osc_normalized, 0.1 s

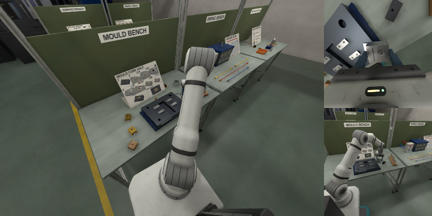R 511 -406 143, 0 2 -100, -37 -93 -2, 62. Base. Head -29 47. Camera -5 111 714, 60 -33 -73, -48 -88 0

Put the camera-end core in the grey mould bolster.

[0.009, 0.040, 0.012, 0.003, -0.004, 0.114, 0.06, 0.000, 0.000, 0.000, 0.000, 0.000]
